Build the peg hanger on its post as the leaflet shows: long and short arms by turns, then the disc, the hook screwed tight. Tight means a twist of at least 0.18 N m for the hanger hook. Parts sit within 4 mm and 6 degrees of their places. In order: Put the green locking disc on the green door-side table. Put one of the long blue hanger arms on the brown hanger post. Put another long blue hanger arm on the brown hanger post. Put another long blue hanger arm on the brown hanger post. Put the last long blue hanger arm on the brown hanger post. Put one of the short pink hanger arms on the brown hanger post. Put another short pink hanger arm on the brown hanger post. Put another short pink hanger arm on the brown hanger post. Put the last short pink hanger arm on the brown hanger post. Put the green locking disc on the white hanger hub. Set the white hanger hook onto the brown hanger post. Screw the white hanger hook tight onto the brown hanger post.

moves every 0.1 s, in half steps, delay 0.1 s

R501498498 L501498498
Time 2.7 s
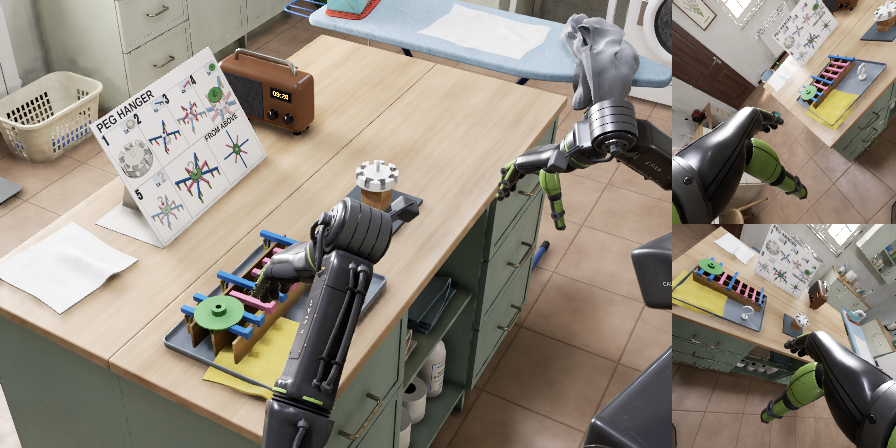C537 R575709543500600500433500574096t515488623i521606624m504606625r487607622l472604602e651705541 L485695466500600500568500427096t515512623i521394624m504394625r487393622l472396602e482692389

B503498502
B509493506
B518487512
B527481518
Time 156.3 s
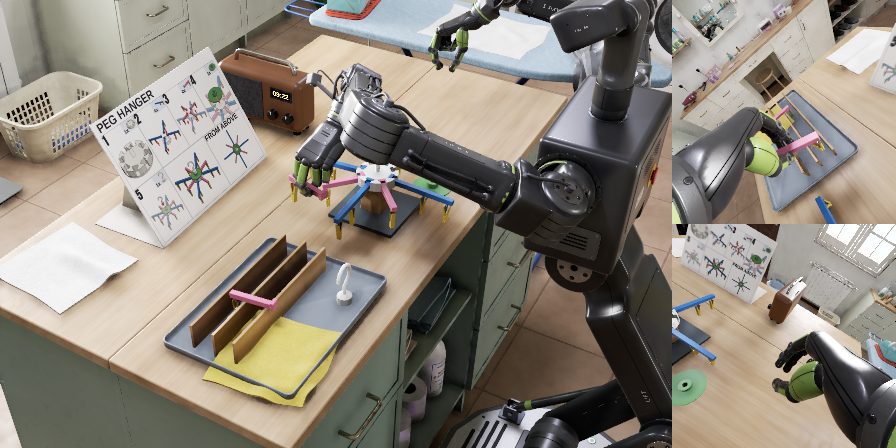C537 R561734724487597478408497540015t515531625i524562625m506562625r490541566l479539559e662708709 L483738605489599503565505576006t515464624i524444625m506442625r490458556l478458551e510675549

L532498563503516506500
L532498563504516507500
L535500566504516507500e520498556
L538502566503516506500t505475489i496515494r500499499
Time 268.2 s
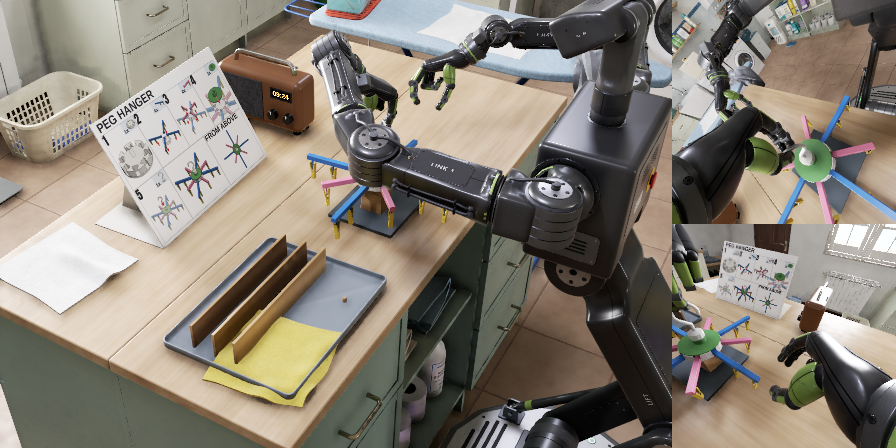C537 R549747702474586456407491537038t515520624i524573625m507574625r491540566l479539560e661710709 L518735652501600500411500455002t516463624i524445626m507446625r490458556l478458551e512704576

L500498494499512501500
hold
L500498497501502501500
hold
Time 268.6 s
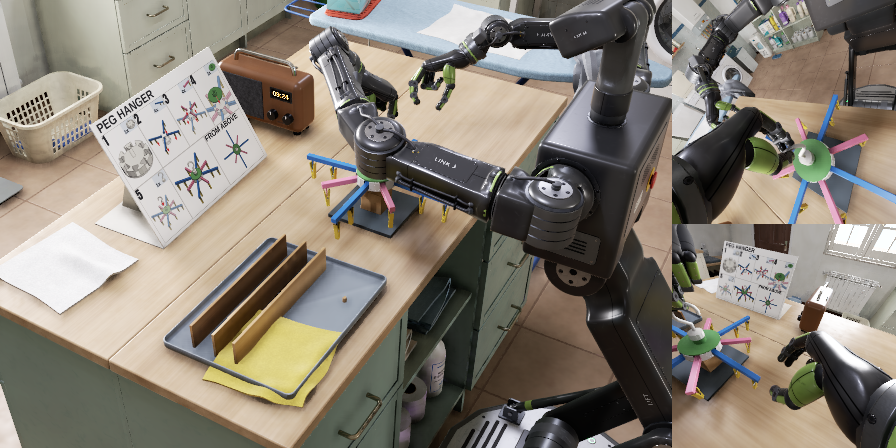C537 R549747702474586456407491537038t515520624i524573625m507574625r491540566l479539560e661710709 L518735652501600499405500469002t516463624i524445626m507446625r490458556l478458551e515703580

Lt501484494r500499500
Lt501489497i499507498m499505498
Lt500497499i500502499m500501499r500500499
Lt500501500i500498500m500498500r500501500
Lt500503500i500496500m500496500
Lt500506500i500492500m500492500r500501501l500500501
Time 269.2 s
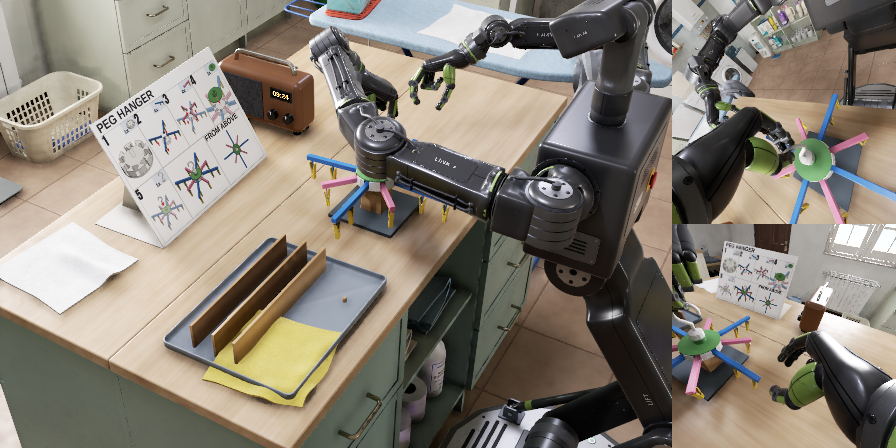C537 R549747702474586456407491537038t515520624i524573625m507574625r491540566l479539560e661710709 L518735653500600500405500470004t516464625i524445626m507446625r490457556l478458551e515703580

Lt500519500i500479500m500480500r500501502l501502503
Lt500521500i499481499m500479500r500501506l501502505
L502498496i499484499m499483500r500501505l500501503
Ll500501502
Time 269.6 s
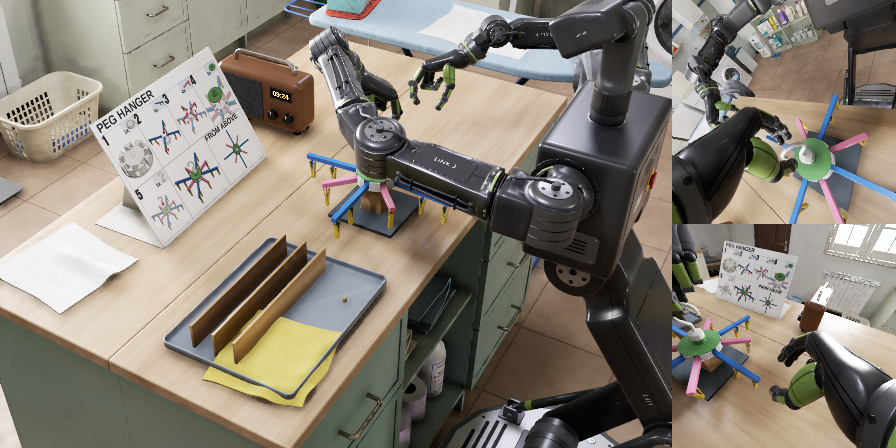C537 R549747702474586456407491537038t515520624i524573625m507574625r491540566l479539560e661710709 L517735652500600499405500470030t516476625i524430627m507431625r490459558l478460552e515703580

Lt500502500i500497500r500500502l500500503
Lr500500502
Lr500500502l500500503
L502498496500496500500r500500502
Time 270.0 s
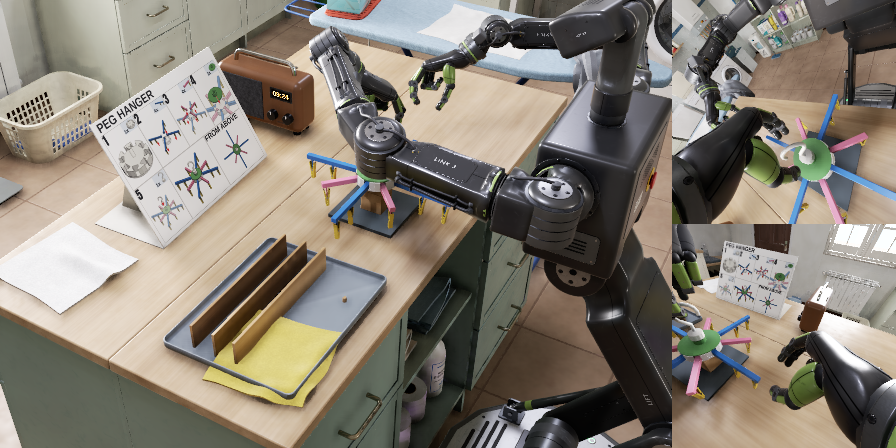C537 R549747702474586456407491537038t515520624i524573625m507574625r491540566l479539560e661710709 L517735652500600500405500470053t515487625i523419626m506419625r490460563l478461557e515703580

L502498496500488500500r500500502
L500498497500474500500r500500502l501500501
L500498497500452500500e474502453
L502498496500432500500
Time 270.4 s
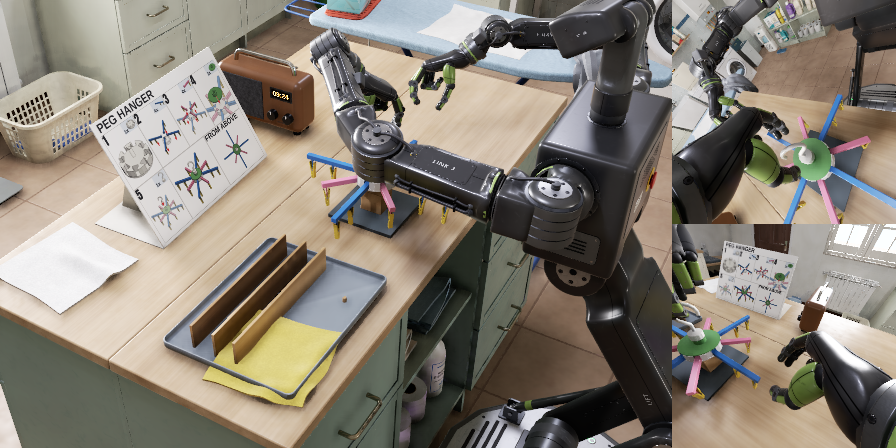C537 R549747702474586456407491537038t515520624i524573625m507574625r491540566l479539560e661710709 L517735652500600499407500464053t515487625i523419626m506419625r490460565l478461559e513704577

L500498494501418501500
L502500496503408500500e474488423
L503496497503408500500
L503496497501408499500
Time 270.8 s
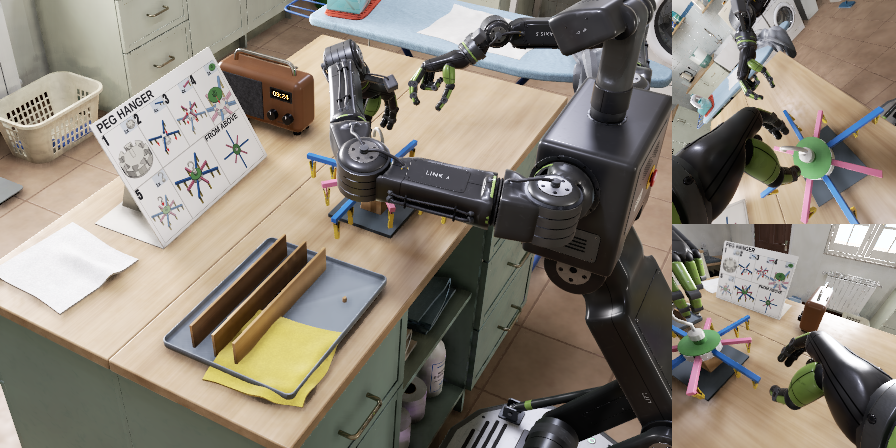C537 R549747701475586456407491537038t515520624i524573625m507574625r491540566l479539560e661709709 L517736652500600499446499416053t515487625i523419626m506419625r490460566l479461559e506703561

L501496499501410499500
L500496497501412499500e506446486
L503496497500410500500
L503498497500410500500
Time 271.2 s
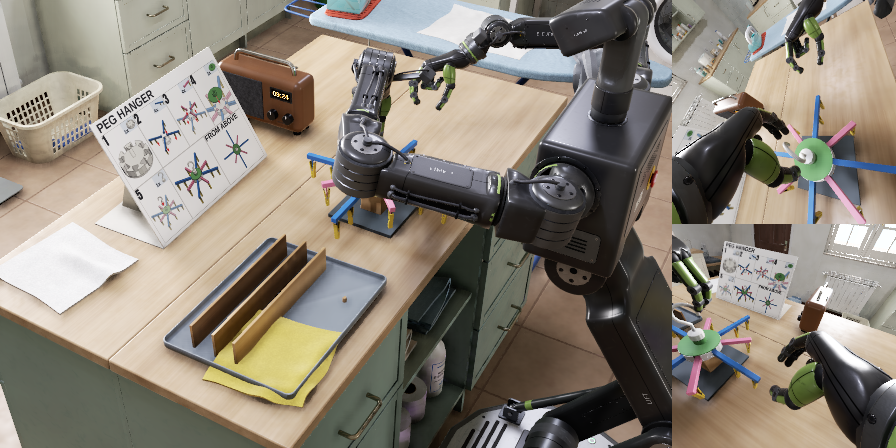C537 R549747702474586456407491537038t515520624i524573625m507574625r491540566l479539560e661709709 L518735652500600500510500400053t515487625i523419626m506419625r490460566l479461559e506693553

L503498497501408501500
L500498497501404501500e531458556
L501498499500402500500
L501496499500402500500
